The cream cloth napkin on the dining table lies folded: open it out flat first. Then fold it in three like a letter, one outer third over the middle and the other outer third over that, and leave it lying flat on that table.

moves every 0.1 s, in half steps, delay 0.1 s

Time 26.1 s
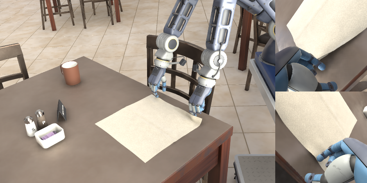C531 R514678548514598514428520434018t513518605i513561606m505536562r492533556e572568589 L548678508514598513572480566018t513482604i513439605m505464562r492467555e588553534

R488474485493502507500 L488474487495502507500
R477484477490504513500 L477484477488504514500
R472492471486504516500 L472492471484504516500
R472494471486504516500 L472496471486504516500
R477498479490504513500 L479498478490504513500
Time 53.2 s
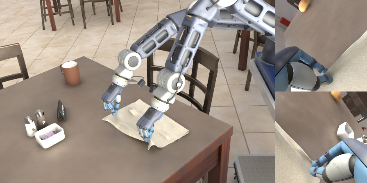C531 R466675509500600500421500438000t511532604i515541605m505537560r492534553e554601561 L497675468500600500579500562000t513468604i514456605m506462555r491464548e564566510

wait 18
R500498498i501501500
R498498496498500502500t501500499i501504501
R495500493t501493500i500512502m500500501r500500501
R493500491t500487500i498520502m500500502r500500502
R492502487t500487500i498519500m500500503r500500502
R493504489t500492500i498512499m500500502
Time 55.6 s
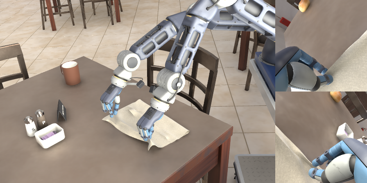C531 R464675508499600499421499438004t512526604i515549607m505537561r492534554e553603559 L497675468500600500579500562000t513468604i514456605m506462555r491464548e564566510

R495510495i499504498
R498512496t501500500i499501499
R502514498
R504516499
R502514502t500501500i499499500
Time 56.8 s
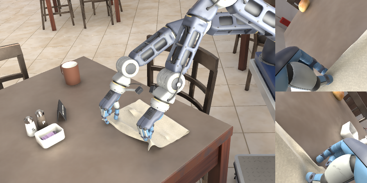C531 R463681506499600499421499438014t513520604i513558605m505537563r492534555e553609557 L497675468500600500579500562000t513468604i514456605m506462555r491464548e564566510

Rt501506499i501493499m500500497r500500498
Rt500501500i500501501m499500500r500500501
Rt500499500m500500501r500500501
hold
hold
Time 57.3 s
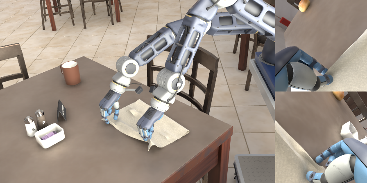C531 R463681506499600499421499438012t513522604i513556605m505536562r492534556e553609557 L497675468500600500579500562000t513468604i514456605m506462555r491464548e564566510

hold
Rt500498501i499503500
hold
hold
Ri500500499
Rt499497500i500499500
hold
Rt500497500
hold
Rt500497501
hold
hold
Rt500496501
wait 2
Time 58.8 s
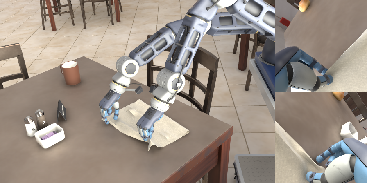C531 R463681506499600499421499438014t513521604i512558606m505537563r492534556e553609556 L497675468500600500579500562000t513468604i514456605m506462555r491464548e564566510

Rt500496500
hold
hold
hold
Rt500496501
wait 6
Rt500498501i500498500
Rt500504500i500494500
Rt500505500
R506504503t500506500i501494500
Rt500506500i501494500
R504504501t500506500
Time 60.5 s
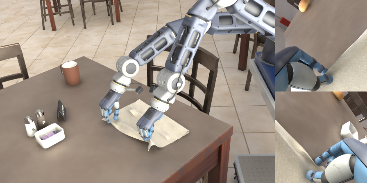C531 R463681506499600499421499438008t513524605i513552606m505537563r492534556e553609557 L497675468500600500579500562000t513468604i514456605m506462555r491464548e564566510

R504504501i500498499
R504504501t501513496i502489496m500500499r500500499
R504504501t502521492i503481492m500500497r500500497
R504502501t503523490i504480490
Ri502484492m500500497r500500498
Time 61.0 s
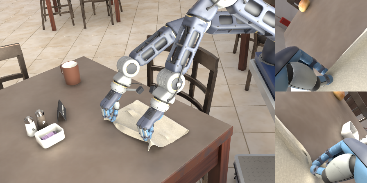C531 R464681506499600499421499438000t513534603i515541603m505537561r492534554e553608557 L497675468500600500579500562000t513468604i514456605m506462555r491464548e564566510

Rt503515493i502486492m500500497r500500498
Rt505513494i502488494r500500498
Rt505510496i501492496m500500497r500500498
Rt506509497r500500498
Rt505505499i500495498m500500497r500500498
Rt505502500i499498500r500501498
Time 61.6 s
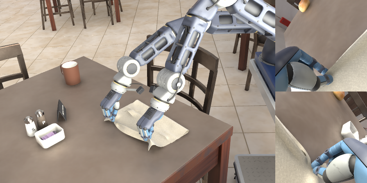C531 R464681507499600499421499438000t509537602i517539603m505537556r492534550e553608558 L497675468500600500579500562000t513468604i514456605m506462555r491464548e564566510

Rt504501500i498500500m500501498r500501498
Rt504501500i499500500r500501499
Rt503500501i499501501m500500501r500501500
Ri500502501m500499503r500500502
Rt504500501m500499504r500499503
Rr500499503
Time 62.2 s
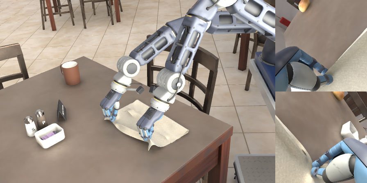C531 R464681507499600499421499438000t509533604i514541604m505537555r492535549e553608558 L497675468500600500579500562000t513468604i514456605m506462555r491464548e564566510

Rt503500500m500500503r500500503
Rr500500502
Rm500500502
Rr500500501
Ri499501501m500500501
Rm500500501r500500501
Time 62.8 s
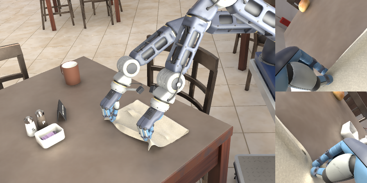C531 R464681507499600499421499438000t510533604i515542604m505536560r492534553e553608558 L497675468500600500579500562000t513468604i514456605m506462555r491464548e564566510

Rt503500500
hold
Ri500501500
hold
hold
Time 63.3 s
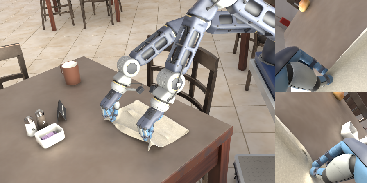C531 R464681507499600499421499438000t511532604i514541605m505536561r492534554e553608558 L497675468500600500579500562000t513468604i514456605m506462555r491464548e564566510

hold
Rm500500501
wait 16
Rt502503500i500499500
Rt502507498i501495498m500500499
R502500500t502510497i501492497m500500497r500500498
R502496500i501492497
R502492500m500500497r500500498
R504486501m500500497r500500498
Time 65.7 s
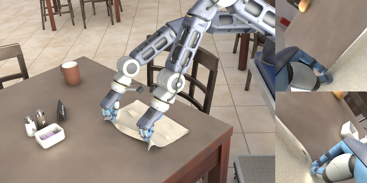C531 R464681507499600499421499438000t510534604i514541605m505536559r492534552e553608558 L497675468500600500579500562000t513468604i514456605m506462555r491464548e564566510

R506482503t504509497r500500498
R507480505m500500497r500500498
R507478505i502491496r500500498
R509480505m500500498r500501498
R506488503m500501498r500501498
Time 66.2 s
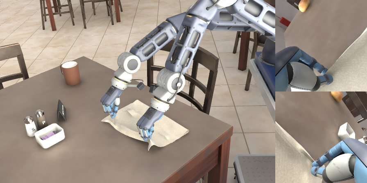C531 R465677507499600499421499438000t510534604i515540605m505537555r492534549e553603559 L497675468500600500579500562000t513468604i514456605m506462555r491464548e564566510

Rt503510497i500492497
Rm500501499r500501499
Rt503503500i499497499
Rt503504499i501498499m500500502r500500501
Rt503504499i501499499m500499503r500499503
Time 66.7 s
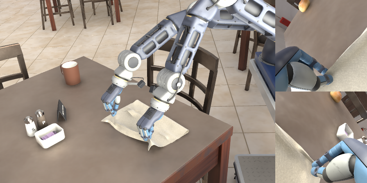C531 R465675508499600499421499438000t510533604i514540605m505538553r492536547e554601560 L497675468500600500579500562000t513468604i514456605m506462555r491464548e564566510

Rt502504499i501500500m500499504r500499504
Rt502503499i500501500m500499504r500499504
Rm500500504r500499503
Rm500500503r500499502
Rt502504499
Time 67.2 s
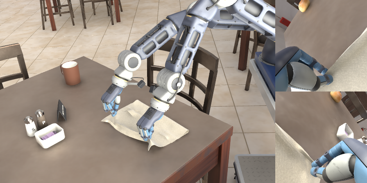C531 R465675508499600499421499438000t510533604i515540605m505536559r492534552e554602560 L497675468500600500579500562000t513468604i514456605m506462555r491464548e564566510

Rr500500501
hold
hold
hold
hold
Rt502503499
hold
hold
Rt502504499
hold
Rr500500499
hold
Rt502503499i501501500
hold
hold
Rt501504499i500501500m500500499
hold
hold
hold
Rt502503499
hold
hold
Ri500501500
hold
Rr500500499
Ri500501500m500500499
Rt501503499
hold
Ri500501500
Ri500501500
Ri500501500
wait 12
Ri500502500
Ri500502500
hold
hold
hold
hold
hold
hold
hold
hold
hold
hold
hold
Rm500500499
hold
hold
Ri501501500
hold
hold
Ri500502500
Ri500502500r500501499
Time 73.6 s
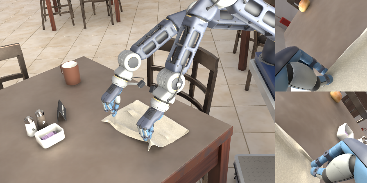C531 R465675508499600499421499438000t510533604i517540605m505536557r492535551e554602560 L497675468500600500579500562000t513468604i514456605m506462555r491464548e564566510

Ri500502500
Ri500502500
Ri500502500
Ri500502500
Ri500502500
Ri500502500
Ri500502500
Ri500502500
Ri500502500
Ri500502500
Ri500502500
Ri500501500
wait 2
Ri500502500
Ri500502500
Ri500502500
Ri500502500
Ri500502500
Ri500502500
Ri500502500
Ri500502500
Ri500502500
Ri500502500
Ri500502500
Ri500502500
Ri500502500
Ri500502500
Ri500502500
Ri500502500
Ri500502500
Ri500502500
Ri500502500
Ri500502500
R502498500502500498500t501502499
R500498498503500496500t501495500i500508502m500500502r500499502
R496500499505500493500t501486500i499518502m500500504r500499504
R494504497507500493500t501483500i499524502m500500505r500499504
R494508497507500493500t500488500i498517499
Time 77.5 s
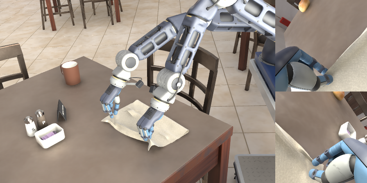C531 R465676508503600502421504438006t511524604i516551607m505536560r492534554e553604558 L497675468500600500579500562000t513468604i514456605m506462555r491464548e564566510

R494510497505500493500t500495500i498508499
R498512498503500494500t501499500i498501499
R502512502503500496500
R504510503t501501501i499499500
R506508503
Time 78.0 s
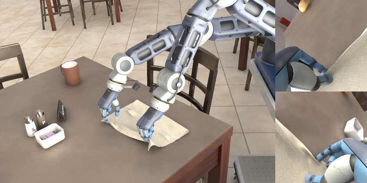C531 R464679507509599507422511439020t512516604i513562606m505536563r492534555e553614550 L497675468500600500579500562000t513468604i514456605m506462555r491464548e564566510

R507504505502500500500i500499500
R509502505502500498500t500501500
R509502505501500496500i499498500
R511502507t500501500i499497499
R511504507499500504500i499496499
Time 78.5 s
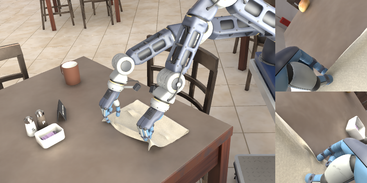C531 R465680508510599507422512439019t512518605i512562606m505536563r492534555e553613551 L497675468500600500579500562000t513468604i514456605m506462555r491464548e564566510

R511508507490500515500
R511508507484500520500i500498500
Ri501498500
hold
Ri500501500
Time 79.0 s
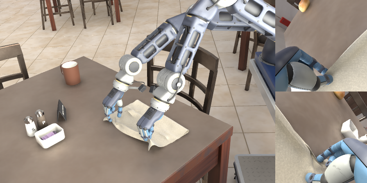C531 R466681509499600500421499438016t512519604i513559605m505536563r492534555e553604561 L497675468500600500579500562000t513468604i514455605m506462555r491464548e564566510

R504504499t501499500
hold
Rt501502500i500498500
R504504501t500504500i500496500
Ri500495500
R506502501t500505500i500495500
R506502503i500495500
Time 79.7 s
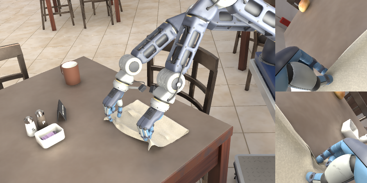C531 R466681510499600500421500438014t512521604i512557605m505536563r492534555e553604561 L497675468500600500579500562000t513468604i514455605m506462555r491464548e564566510

R506502503t501504500i501495500
R506502503t501504500i501494500
R506502503t501504500i501494500
R506502503t500504500
R507502505500500500500t500504500
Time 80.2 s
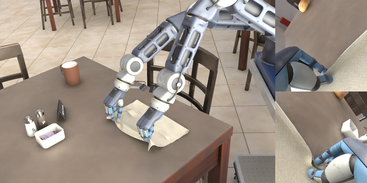C531 R467681510499600500421499438004t513527604i513551606m505536563r492534555e553602562 L497675468500600500579500562000t513468604i514455605m506462555r491464548e564566510

Rt500506498i501491497m500500499
Rt501515495i503482493m500500497r500500498
R504500501t502520491i504478489
Rm500500497r500500497
Rt502517493i503483492m500500497
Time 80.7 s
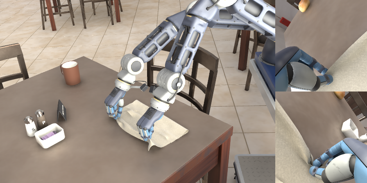C531 R468681511499600500421499438000t513532603i515544604m506536560r492534553e553602563 L497675468500600500579500562000t513468604i514455605m506462555r491464548e564566510

Rt502515494i503484493r500500498
Rt502516494m500500497r500500498
Rt502514495i503486494r500500498
Rt501512496i502488495m500500497r500500498
R502498500t501511496i502489496r500500498
R502496500t501510496i502490496m500500498r500501498
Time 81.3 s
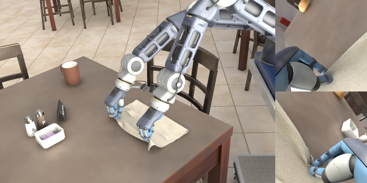C531 R468681511499600500421499438000t513531604i514543605m506537555r492534550e554602563 L497675468500600500579500562000t513468604i514455605m506462555r491464548e564566510

R502492500t501510497i502491497m500501498
R502486502t501509497r500501499
R504478501i501492497r500501499
R506472503
R507476505r500501499
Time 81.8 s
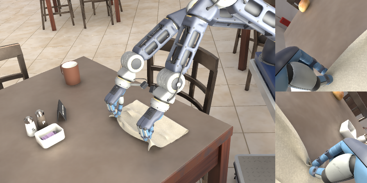C531 R468678511499600500421499438000t513531604i515543605m506538553r492535548e554600563 L497675468500600500579500562000t513468604i514455605m506462555r491464548e564566510

R504486503
Rt501508498
Ri501493497
hold
hold
hold
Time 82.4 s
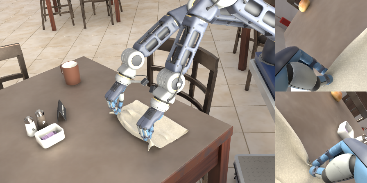C531 R469675511499600500421499438000t512532604i514543605m506538553r492536547e555597564 L497675468500600500579500562000t513468604i514455605m506462555r491464548e564566510

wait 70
L502496502
R506496503498500502500 L506492503498500502500
R511494505495500507500 L511486507495500507500
R513490508491500511500 L518480512491500511500
R515488510490500513500 L525476519490500515500
R520490516486500518500 L534478528486500518500
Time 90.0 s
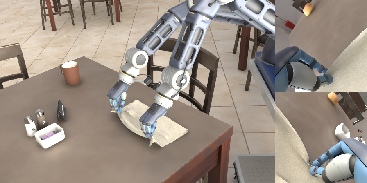C531 R470675512495600496421494438000t512532604i514543605m506538553r492536547e555593567 L499673470495600496579506562000t513468604i514455605m506462555r491464548e566564513

R527492519484500520500 L542484533484500520500
R529494521484500520500 L547488534484500520500
R529496519486500518500 L549496534484500520500
R529502519488500516500 L549508534486500516500
R525506519490500513500 L546518532490500513500
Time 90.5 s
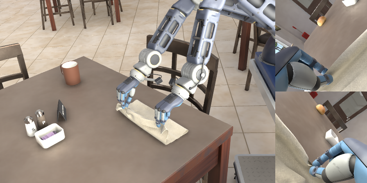C531 R477673517476595482425470441000t512532604i514543605m506538553r492536547e559587578 L511669479476595481575531559000t513468604i514455605m506462555r491464548e573562527

R522512517491500509500 L536526528493500511500
R520516514495500507500 L527530521495500507500
R515514510497500504500 L520528514
R511510507 L511522507498500502500
R506506503e500500498 L506514503
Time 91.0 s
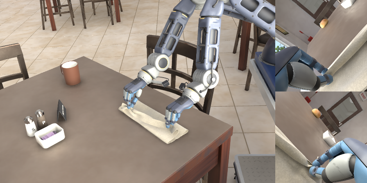C531 R481677521469592476427461444000t512532604i514543605m506538553r492536547e560588585 L518677485469592476573539557000t513468604i514455605m506462555r491464548e572569536

L502504502
hold
hold
hold
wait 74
R500500498503500496500t501506498i501494498m500500501r500500501 L502502500505500495500t500494498i501506498
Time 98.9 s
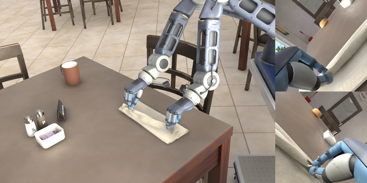C531 R482677521469592476427461443000t512532604i514543605m506538553r492536547e560588585 L519678485469592476573539557000t513468604i514455605m506462555r491464548e571571537

R496502497509500491500t500498500i499503500m500499504r500499504 L502506500509500489500t500502500i500497500m500501503r500501503
R493500493512500486500t500489500i498513500m500498507r500498506 L500504498510500487500t500511500i499488500r500502506
R491496491512500482500t500486500i498517500m500500505r500499505 L498502496512500484500t500514500i499484500m500501506
R489492489516500480500m500500503r500499505 L498498496516500480500r500501504
R489492489519500477500m500500502 L498498496517500476500m499500504
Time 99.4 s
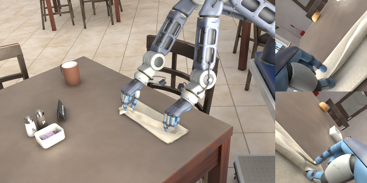C531 R480678520481597485423476440012t512521604i513557605m506536559r492534553e559587580 L519679485480597485576525560011t513477604i513443605m506464560r491466554e571568532

R491494489519500475500m500500502 L498496498519500475500t500503500
R491498493519500475500 L500496498519500475500m500500501
R496496497517500478500m500500502 L502494500517500478500
R500498498516500482500 L502494500516500480500
R502498500509500489500 L502494500511500489500
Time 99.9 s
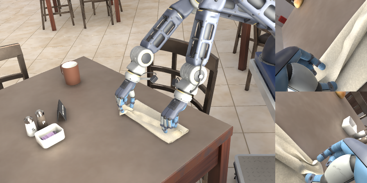C531 R478677519501600501421502439018t512518604i512561605m506536561r492534555e557588571 L519679485501600500579499562018t513482604i513439605m505464562r491467555e572560521

R502498500
hold
hold
hold
R511498507505500495500t500493500i500507500 L506498503503500496500t500507500i500493500
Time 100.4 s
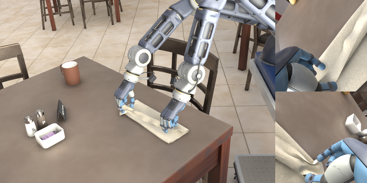C531 R478677519506600505421508439018t512518604i512561605m506536562r492534555e557589569 L519679485506600505579492561018t513482604i513439605m505464562r491467555e572559518

R518496512509500491500 L511496509507500491500
R522494515509500491500 L513494508509500489500
R524496517509500489500 L511494507509500489500
R522496517509500489500 L509496505509500489500
R522496515507500489500 L509496507507500489500
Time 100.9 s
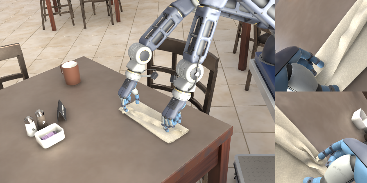C531 R484677523515598512423519440028t512511604i512568605m506536562r492534555e558586568 L522678487515598512577481560028t513489604i513432605m505464562r491467555e573557516

R522498513 L513496508505500493500
R520500516502500498500 L515498508
R520500516 L515498508
R520500516 L513498510
R522500515 L513498510
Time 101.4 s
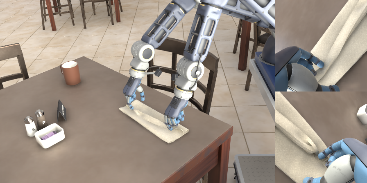C531 R489677527519597515423524440029t512511604i512568605m506536562r492534555e559583570 L525678490519597515577476560028t513489604i513432605m505464562r491467555e574556515

R522500515 L515500510
R522500513 L515500510
R520500514 L513498510
R520498516 L515496510
R520498516 L515496510
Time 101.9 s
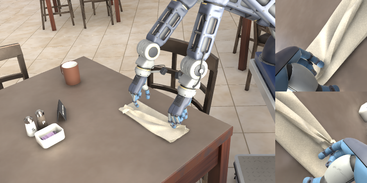C531 R494678531519597515423524440029t512511604i512568605m506536562r492534555e562579573 L528678493519597515576476560028t513489604i513432605m505464562r491467555e576555517

R522498513 L513496510
R522496515 L513496510
R520494516 L515494508
R520492514 L515492508
R520480512 L513482510
